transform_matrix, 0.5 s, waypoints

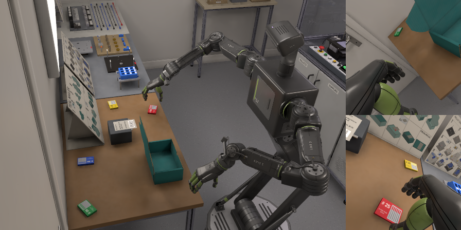R 484 -507 89, -1 1 -100, 93 -38 -1, 72, tips 15 3 125, 21 90 125, 4 90 125, -13 90 122, -28 92 108. L 450 242 153, -2 0 -100, -98 18 2, 72, tips 15 -3 125, 21 -90 125, 4 -90 125, -12 -91 122, -27 -93 108. Base. Camera 898 1187 1278, -24 -76 -60, -96 27 4
right matrix: 0.377 0.926 -0.006 0.484 0.926 -0.377 0.005 -0.507 0.003 -0.007 -1.000 0.089; gripper: 0.072; thumb: 0.015 0.003 0.125; index: 0.021 0.090 0.125; middle: 0.004 0.090 0.125; ring: -0.013 0.090 0.122; little: -0.028 0.092 0.108
left matrix: -0.178 -0.984 -0.016 0.450 -0.984 0.178 0.002 0.242 0.001 0.016 -1.000 0.153; gripper: 0.072; thumb: 0.015 -0.003 0.125; index: 0.021 -0.090 0.125; middle: 0.004 -0.090 0.125; ring: -0.012 -0.091 0.122; little: -0.027 -0.093 0.108
base: 0.000 0.000 0.000

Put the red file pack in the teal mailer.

right matrix: 0.376 0.926 -0.008 0.490 0.926 -0.376 0.005 -0.513 0.002 -0.009 -1.000 0.020; gripper: 0.062; thumb: 0.015 0.008 0.125; index: 0.021 0.085 0.125; middle: 0.004 0.086 0.125; ring: -0.013 0.085 0.122; little: -0.028 0.087 0.110
left matrix: -0.178 -0.984 -0.016 0.450 -0.984 0.178 0.000 0.242 0.002 0.016 -1.000 0.152; index: 0.021 -0.091 0.125
